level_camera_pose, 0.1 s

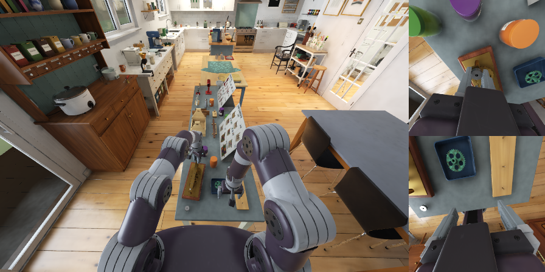R 131 734 298, 0 100 0, 100 0 0, 94. L -49 766 551, -1 100 -1, 76 0 -65, 25. Base. Camera 868, 0 70 72, 100 0 0
R533684324500600500600500500094 L488691388499600499576500435025 B500500500

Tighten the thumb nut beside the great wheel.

L488691388499600500562500421020
